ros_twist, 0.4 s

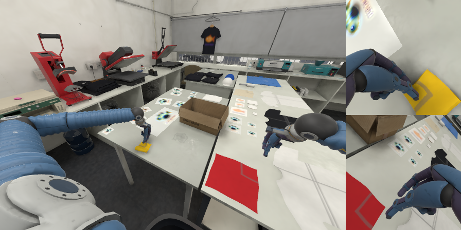R 619 -159 202, -9 9 -99, 99 9 -8, 17, tips 17 18 145, 15 67 142, 6 33 80, -9 31 70. L 507 527 31, -39 -3 -92, -92 -8 39, 5, tips 16 -26 144, 15 -57 142, 6 -34 78, -9 -31 71. Camera 78 46 649, 73 41 -54, 49 -87 -1

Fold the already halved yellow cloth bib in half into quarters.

right_twist: {linear: {x: -0.001, y: -0.001, z: 0.000}, angular: {x: 0.00, y: 0.00, z: 0.00}}
right_gripper: {position: 0.018}
right_thumb: {thumb_x: 0.000, thumb_y: 0.000, thumb_z: 0.000}
right_index: {index_x: 0.000, index_y: 0.000, index_z: 0.000}
right_middle: {middle_x: 0.000, middle_y: 0.000, middle_z: 0.000}
right_ring: {ring_x: 0.000, ring_y: 0.000, ring_z: 0.000}
left_twist: {linear: {x: 0.022, y: 0.002, z: 0.054}, angular: {x: 0.06, y: -0.54, z: 0.00}}
left_gripper: {position: 0.004}
left_thumb: {thumb_x: 0.000, thumb_y: 0.000, thumb_z: 0.000}
left_index: {index_x: 0.000, index_y: 0.000, index_z: 0.000}
left_middle: {middle_x: 0.000, middle_y: 0.000, middle_z: 0.000}
left_ring: {ring_x: 0.000, ring_y: 0.000, ring_z: 0.000}
